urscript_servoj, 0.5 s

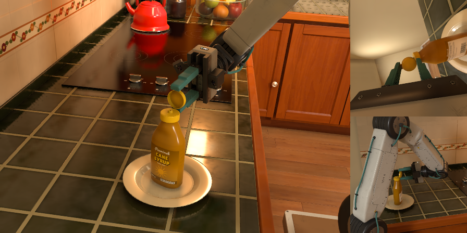R joints 56 17 120 59 103 -53, 600 -238 194, 41 89 -18, -8 -16 -98, 41. Camera 530 443 511, 10 -88 -47, -99 -14 5
servoj([0.9777, 0.2977, 2.0877, 1.0349, 1.7928, -0.9250])
rq_move(160)

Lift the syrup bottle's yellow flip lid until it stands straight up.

servoj([0.9824, 0.2992, 2.0844, 1.0253, 1.7921, -0.9187])
rq_move(133)
